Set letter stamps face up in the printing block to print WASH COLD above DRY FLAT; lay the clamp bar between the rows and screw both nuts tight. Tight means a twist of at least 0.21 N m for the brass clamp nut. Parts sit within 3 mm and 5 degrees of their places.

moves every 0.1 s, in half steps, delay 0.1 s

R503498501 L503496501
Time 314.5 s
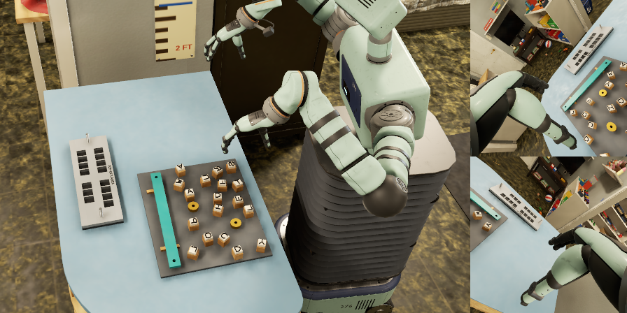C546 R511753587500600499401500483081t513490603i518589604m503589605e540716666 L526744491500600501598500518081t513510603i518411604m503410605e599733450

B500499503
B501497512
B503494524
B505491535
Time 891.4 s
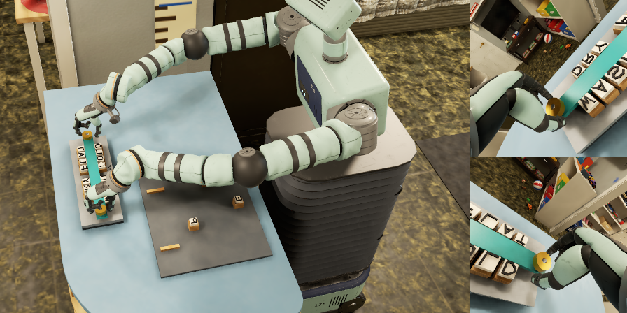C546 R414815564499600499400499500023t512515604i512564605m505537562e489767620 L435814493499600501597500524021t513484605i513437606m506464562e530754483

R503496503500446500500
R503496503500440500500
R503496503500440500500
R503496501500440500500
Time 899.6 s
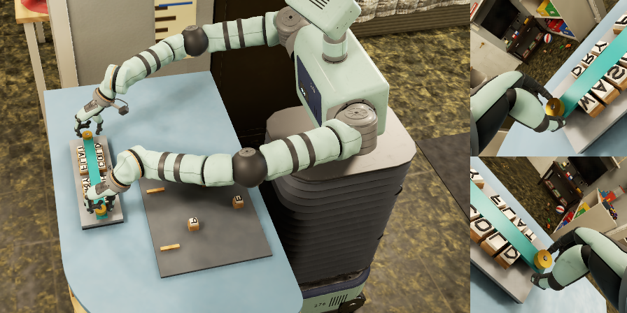C546 R414815564499600499406499466023t513515604i513566605m505536562e489769627 L435815493499600501597500524021t513484605i513437606m506464562e530754483

hold
R506496500i500496500
hold
Ri501495500
hold
Rt500504501i501498500
Ri500499500
hold
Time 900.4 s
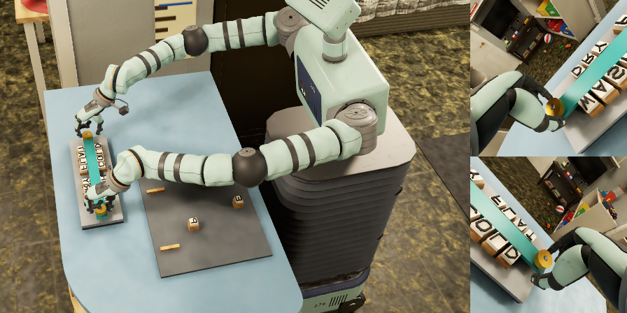C546 R414815564499600498406499466023t513516604i512566606m505536562e489769627 L435815493499600501597500524021t513484605i513437606m506464562e530753483

R503496501t500505500
Rt500505500
Rt500505500
Rt500505500
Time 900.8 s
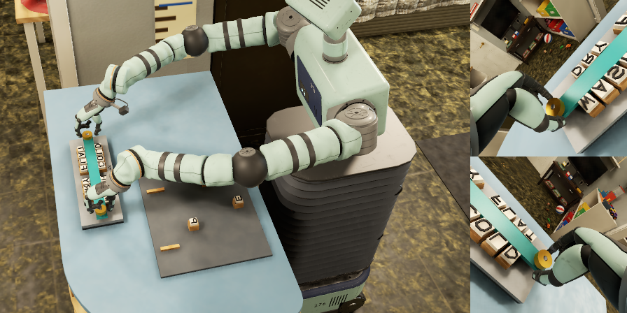C546 R414815564499600498406499466018t513521605i512566606m505536562e489769627 L435814493499600501597500524021t513484605i513437606m506464562e530754483

Rt500504500
Rt500505500
Rt500505500
Rt500503500
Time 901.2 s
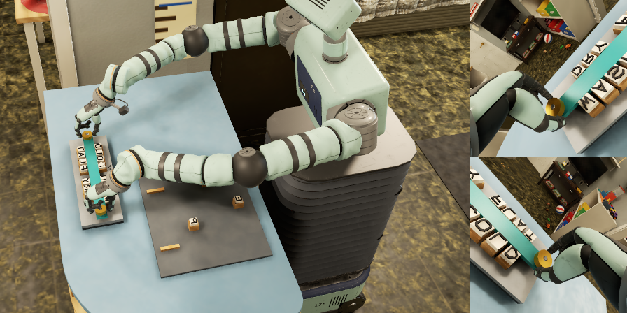C546 R414815564499600498406499466013t513526605i512566606m505536562e489769627 L435814493499600501597500524021t513484605i513437606m506464562e530754483

Rt500505498i501493499m500500499
Rt500509496i501488498m500500497
Rt501513495i502484497
R504496501m500500497
Rm500500497
hold
Rm500500497
hold
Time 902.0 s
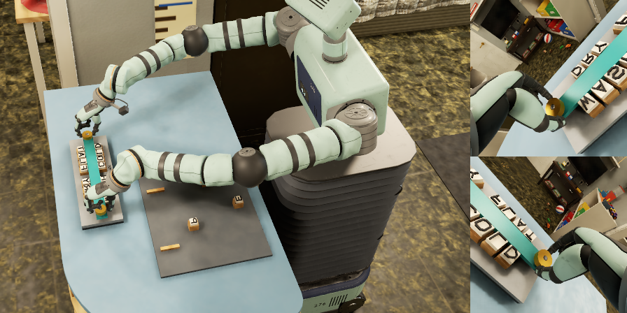C546 R414815564499600498406499466010t513528604i512564605m505537557e489769627 L435814493499600501597500524021t513484605i513437606m506464562e530754483

hold
Rm500500498
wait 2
Rm500501498
hold
R503496501
hold
R504496501
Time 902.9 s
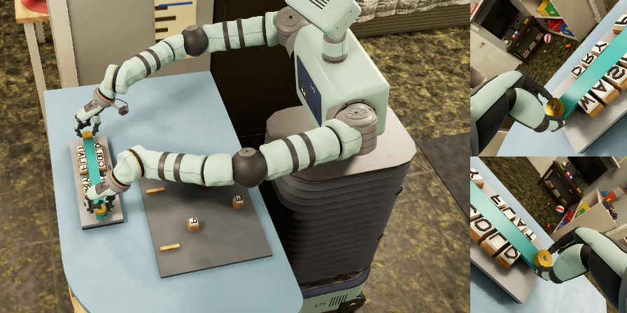C546 R414815564499600498406499466010t513528604i513564605m505538553e489769627 L435814493499600501597500524021t513484605i513437606m506464562e530753483

hold
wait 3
R504496501500504500500
R504496501500512500500
R504496501500518500500t500510497i501488498
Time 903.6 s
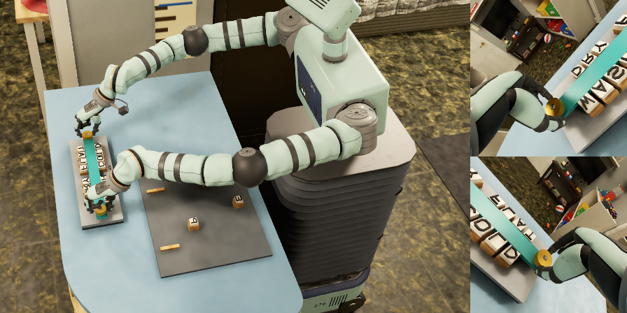C546 R414815564499600498405499467010t513528604i513564605m505538553e489769627 L435814493499600501597500524021t513484605i513437606m506464562e530754483

R504496501500516500500t501506498i501492499
Rt501505498i500494499
Rt502505499m500500501
hold
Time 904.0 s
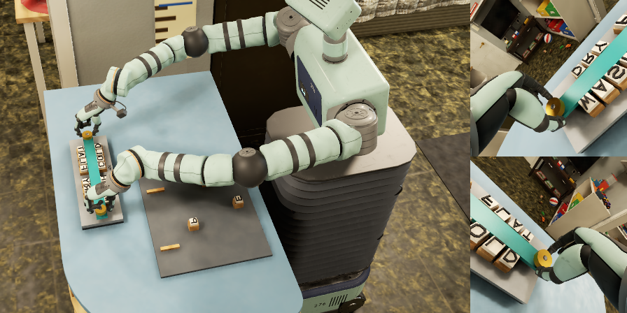C546 R414815564499600498403499477011t512527604i513564605m505538553e489769626 L435815493499600501597500524021t513484605i513437606m506464562e530754483

hold
Rt501503499i501497500e503508489
Rt500500499i501500500m500500499
Rt500499500i500501500
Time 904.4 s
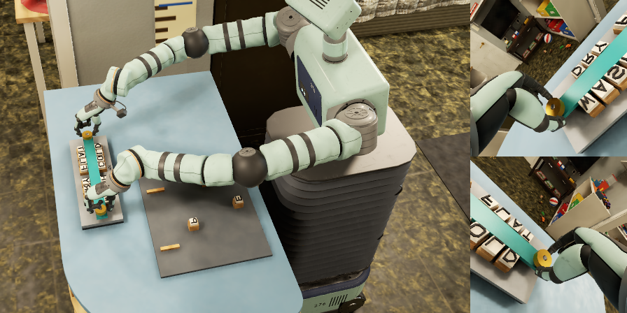C546 R414815564499600499403499477011t512527604i513565605m505538554e489770625 L435814493499600501597500524021t513484605i513437606m506464562e530753483

Rt500498500i500502500
Rt500498500i500502500
Rt500497500i500503500
hold
Rt500492500i499500500m500499504
Rt501492500i500498500m500498506
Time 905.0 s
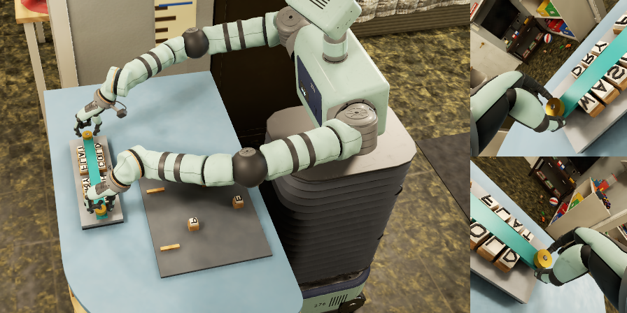C546 R414815564499600499403499477017t512524604i513568605m505538553e489770625 L435814493499600501597500524021t513484605i513437606m506464562e530754484

Ri500496500m500499507
Rt500496500i500496500m500500505
Rt500498500m500501504
Ri500497500
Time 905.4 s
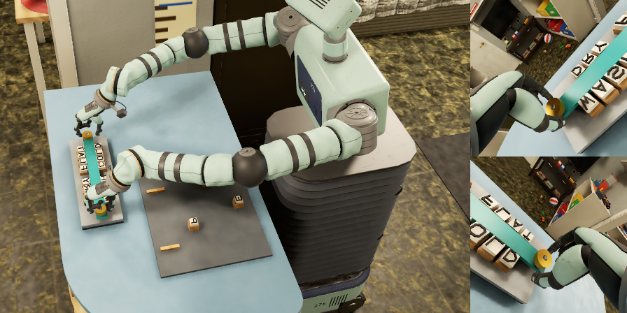C546 R414815564499600499403499477022t513516604i513566605m505536560e489770625 L435814493499600501597500524021t513484605i513437606m506464562e530754484

hold
hold
Ri500497500
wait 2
R502494499500498500500t500498500i501498500
R501494496500494500500
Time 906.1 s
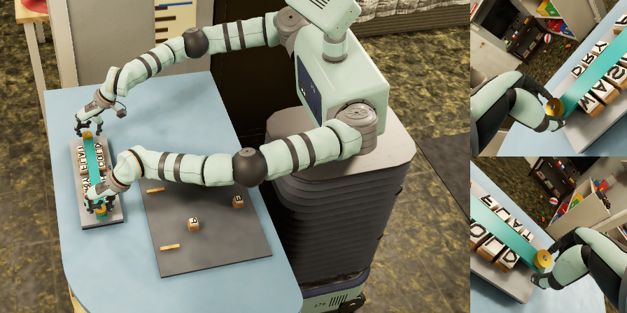C546 R414815564499600499403499477023t513515604i512565606m505537562e489770625 L435814493499600501597500524021t513484605i513437606m506464562e530753483

R499494492502488499500
R498494492502482499500
R500494494500474500500i500501499
R501494497500466500500i499502500
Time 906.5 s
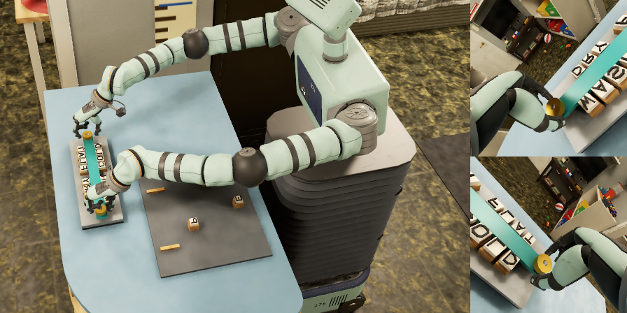C546 R413815562500600500406500466024t512514604i513563605m505537562e489769623 L435814493499600501597500524021t513484605i513437606m506464562e530753484

R503496503500466500500
R503496503500468500500
R503496503498476501500
R504496501498484501500
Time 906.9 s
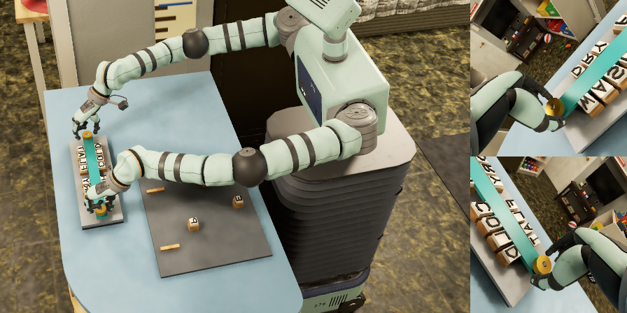C546 R413814562500600500417500444025t512514604i512565605m505537562e489769624 L435814493499600501597500524021t513484605i513437606m506464562e530754484

R504496501500490500500
hold
hold
Rt500503500i500497500
Rt500505500i500494500
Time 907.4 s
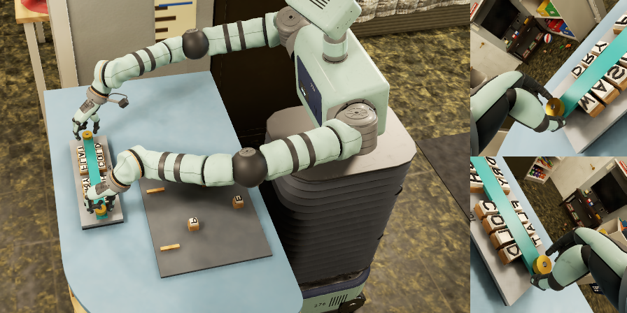C546 R413814562500600499421500439025t512514604i512565605m505537562e489770623 L435814493499600501597500524021t513484605i513437606m506464562e530754484

hold
Rt500504500i500494500
Rt500504500i500494500
Rt500501500i500494500
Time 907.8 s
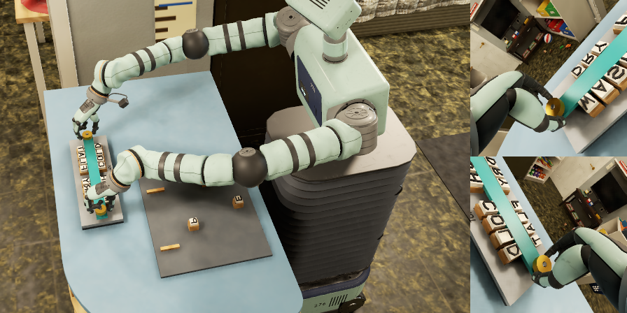C546 R413814562500600499421500439017t513518604i512559606m505537562e489770623 L435814493499600501597500524021t513484605i513437606m506464562e530754484

Rt500505499i501493498
Rt502520494i504479492m500500498
Rt504534487i506467484m500500497
Rt504537483i506464481
Rt504537483m500500497
Ri506464481m500500497
R504494501500504500500
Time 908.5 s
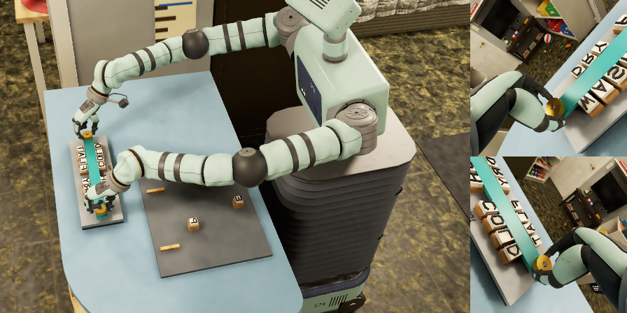C546 R413814562500600499421500439013t513521604i514556605m505537558e489770623 L435814493499600501597500524021t513484605i513437606m506464562e530753483

R504494501500508500500i506464480m500500497
R504496501501510502500
R503496503500510500500
R503496503500508500500m500500498
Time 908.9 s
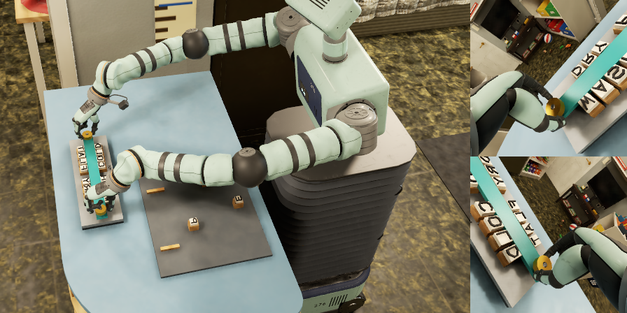C546 R413814562500600499417500444013t512521604i514556605m505537555e489770624 L435814493499600501597500524021t513484605i513437606m506464562e530753483

R503496503500508500500
R503496503500510500500
R503496503500510500500
R503496503500510500500t508537482m500501499
